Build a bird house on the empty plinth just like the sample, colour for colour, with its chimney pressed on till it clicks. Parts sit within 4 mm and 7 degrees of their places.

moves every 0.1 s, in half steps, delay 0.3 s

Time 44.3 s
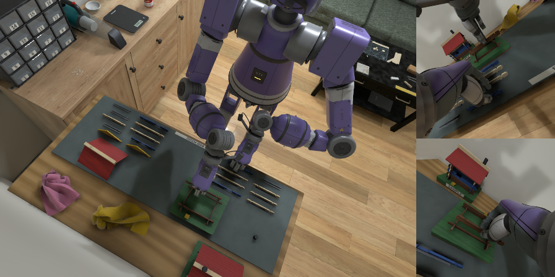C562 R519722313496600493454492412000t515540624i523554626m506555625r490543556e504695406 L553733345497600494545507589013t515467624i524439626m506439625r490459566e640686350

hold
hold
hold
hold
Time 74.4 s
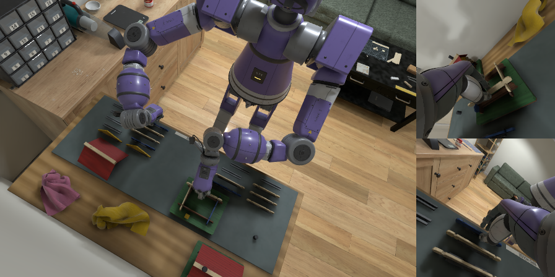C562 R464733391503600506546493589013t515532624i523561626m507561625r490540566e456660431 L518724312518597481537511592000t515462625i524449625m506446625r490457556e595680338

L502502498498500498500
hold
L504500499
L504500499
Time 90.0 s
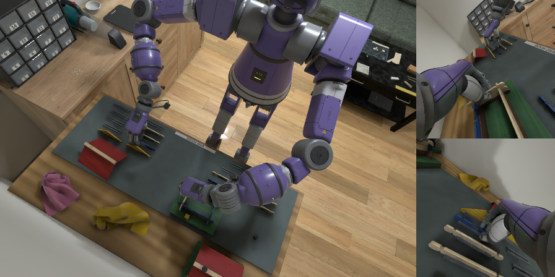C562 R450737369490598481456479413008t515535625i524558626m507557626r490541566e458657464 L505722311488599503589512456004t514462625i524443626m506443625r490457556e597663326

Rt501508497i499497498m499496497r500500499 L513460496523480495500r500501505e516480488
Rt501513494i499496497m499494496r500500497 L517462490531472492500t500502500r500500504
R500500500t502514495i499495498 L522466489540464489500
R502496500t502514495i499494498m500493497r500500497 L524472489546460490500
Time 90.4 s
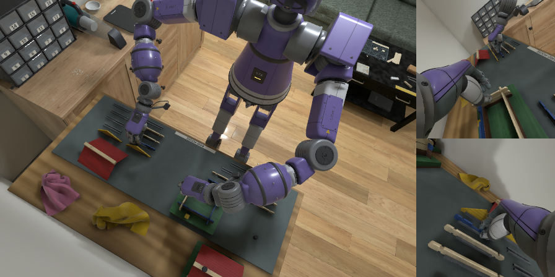C562 R450737369490598481456479413001t515537626i524553626m507553627r490541566e459657464 L507715311488599508591514461013t515467625i524439626m506439625r490459562e599661324

R502488500500500498500r500500497 L526474489546458490500
R506474501499500496500 L528474490546458488500
R514462498499504490500r500501497 L528474490546458488500
R528450490499508480500 L528476490548458490500
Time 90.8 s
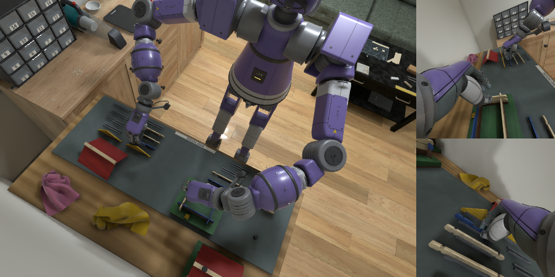C562 R450737369490598481456479413000t515539624i524554625m506553626r490541562e459657464 L511708309490594532598514488016t515469625i524438626m506438625r490459566e603658322

R539446479496512467500 L529476492548458490500e545494496
R551446467494518457500r500501498 L529476492546458490500
R560452458495522449500 L529476492546458490500
R569454451494522443500 L529476492548458488500
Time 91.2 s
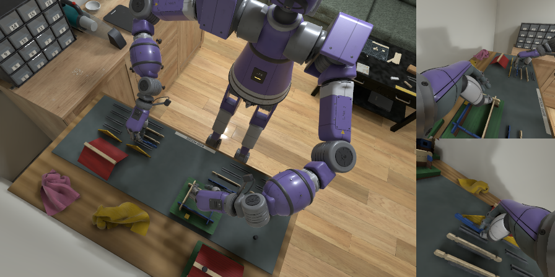C562 R453731369495598481453481414000t515539624i524553625m507553626r490541559e457652465 L516703309485582555598506518016t515469625i524438626m506438625r490459566e611658322

R571456451494522441500r500501499 L529476492548458488500
R569456451494524441500e498518473 L529478494546458490500
R569458451494524439500 L531476496546458490500
R571460453494524441500 L531476496546458488500
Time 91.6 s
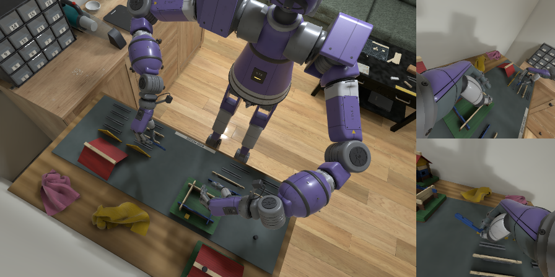C562 R465720361524594476438496422000t515539624i524553625m507553626r490542557e456652462 L521697308470562573588488547016t515469625i524438626m506438625r490459566e621656322

R571458453494524441500 L531476496548458488500e552474507
R571458451494524441500 L531476498548458490500e551470509
R571460451494522443500 L529476498546458490500
R575462454494524443500 L520480505542462489500
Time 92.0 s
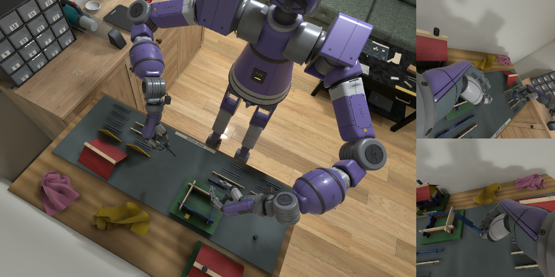C562 R483709349559572463429526435000t515539624i524553625m507553626r490543556e456657456 L527690306448537577566459563016t515469625i524438626m506438625r490459566e633654323

R577462454494524441500 L507484511538468491500
R575464452494524443500 L491488519527476494500
R573464451493522447500 L481494522517484496500
R569470455494518455500 L477498521508492499500
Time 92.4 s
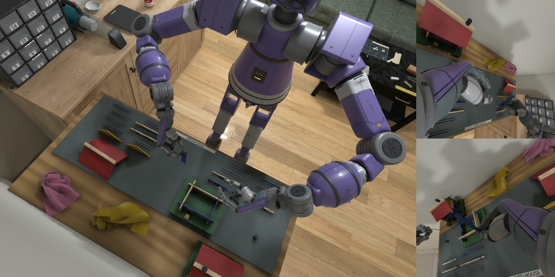C562 R499699338576540449435552445000t515539624i524553625m507553626r490543556e460667450 L532685306428518568543434562016t515469625i524438626m506438625r490459566e643648325

R558478461496514467500e545552464 L479502517
R542488471497508479500 L487502510
R527494481497504490500
R513498490
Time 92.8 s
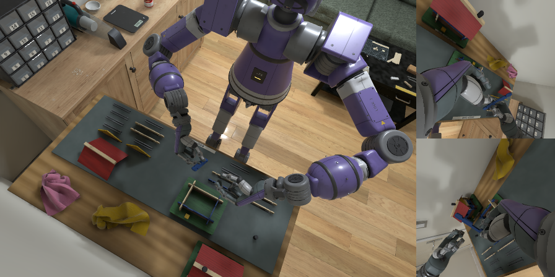C562 R515691328576508436451572451000t515539624i524553625m507553626r490543556e470682442 L529683310421511560533425557016t515469625i524438626m506438625r490459566e644646325

hold
hold
L500500500
hold
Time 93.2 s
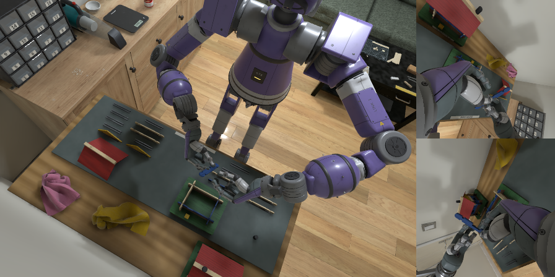C562 R521688323574499433457576452000t515539624i524553625m507553626r490543556e475687437 L527683311421510560533425557016t515469625i524438626m506438625r490459566e643646324

hold
L496500501500500498500
L489498505501500494500
L483496508499500494500
L479496509497500494500
L478500513499500494500
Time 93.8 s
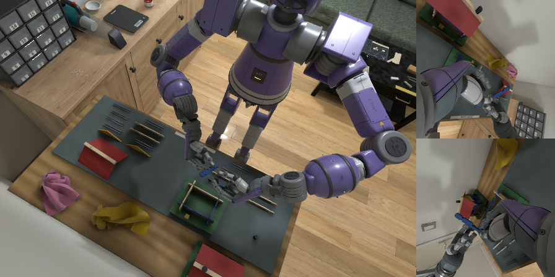C562 R521689323574499433457576452000t515539624i524553625m507553626r490543556e475687437 L527683311421511560532424557016t515469625i524438626m506438625r490459566e642646324

L480502513t500496500i500504500m500503500
L484504512t500494500i500506500m500505500
L489502507i500507500m500505500
Lt500495500i499507500m500505500
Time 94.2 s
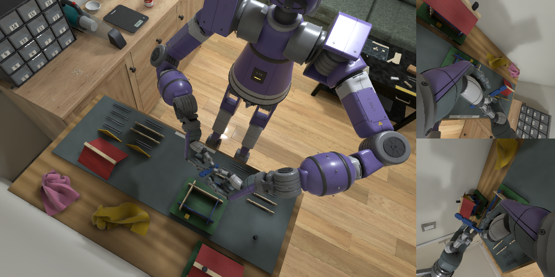C562 R521689323574499433457576452000t515539624i524553625m507553626r490543556e475687437 L522683314421515560529423557016t515469625i524438626m506438625r490459566e639643322

Lt500495500i499507500m500505500
L500500500t500498500m500505500
Lt500496499m500501500
Rm498492496 Lt501491497i499505498m500502498r500500499
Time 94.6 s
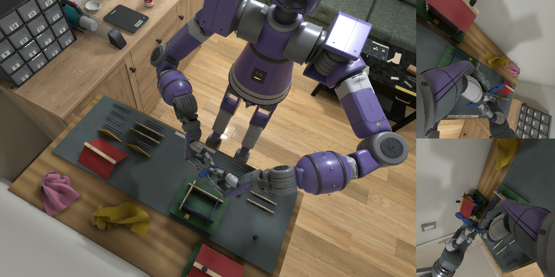C562 R521689323574499433457576452000t515539624i524554625m507553626r490543556e475687437 L521683315421515560529423557004t515463625i524445626m506444625r490459566e637643321

Rt501510497i499495498m499494497 Lt501486495i499506497m499503497r500500497
Rt500503499i499498499m500498499 Lt501485494i498507497m499505497
R498500502t500499500i500501500m501501500 Lt501486495r500500497
Rt500499500i500501500m500502500 Lt501487495i498508497r500500497
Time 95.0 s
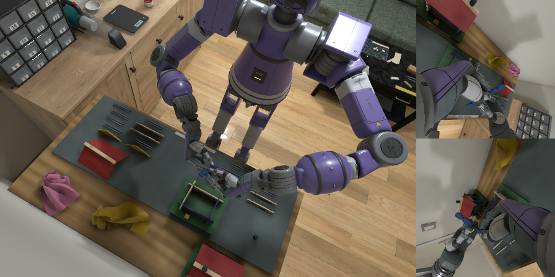C562 R521689323574499433457576452000t515539624i524553625m506553626r490543556e475687437 L521683315421515560529423557000t515462625i524447626m507446625r490459565e637643321

R496500503t500499500i500502500m500502500
R491500509t500498500i500502500m500502500 L507500495498502500500r500500497
R481500518t500495500i500506500m500506500r500499501 L513500490496506501500
R468502530501498504500t500497500i500505500r500498505 L516502484487512504500r500499497
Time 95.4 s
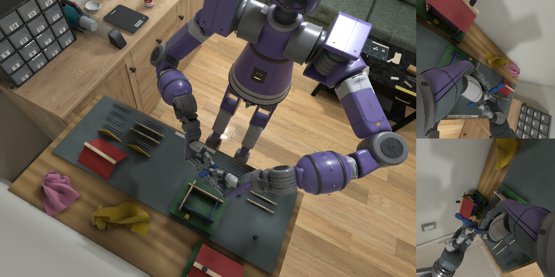C562 R521689323574499433457576452003t515537625i524555626m507555626r490543556e475687438 L520683315421515560529423557000t515461624i524447626m506446625r490459561e637643321

R454508542503494510500t500498500r500497507 L515508482481520506500
R440516553503490523500r500498506 L511514479471530506500
R433524560504484533500r500499504 L507520481464538509500r500499499
R435530560506478543500r500500503 L502522482460542511500e472522498
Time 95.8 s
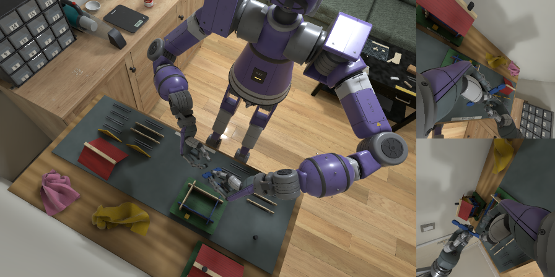C562 R516689328575501433456576452012t515533625i524560626m507561626r490541559e472684442 L523683313425518563534427560000t515461624i524447626m506446625r490459558e638644322

R438536558509474552500m499500499 L502524484456544510500
R440538556509472556500 L500524486456544512500
R440540558508470558500 L500526488456546512500
R442540557509472556500 L499524490456546510500
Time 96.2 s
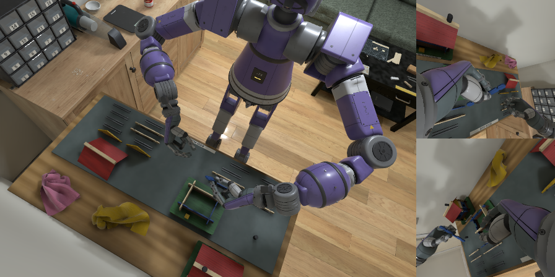C562 R503695341579524444444564448013t515533625i524561626m507561626r490540565e462669453 L525688309443532576555447564000t515461624i524447626m506446625r490458556e634650322

R444540557509472556500 L499522490456544510500
R444542559510472558500 L499524490456546512500
R446542557510472558500 L501524490456544512500
R446542555508472558500 L501524490456544510500
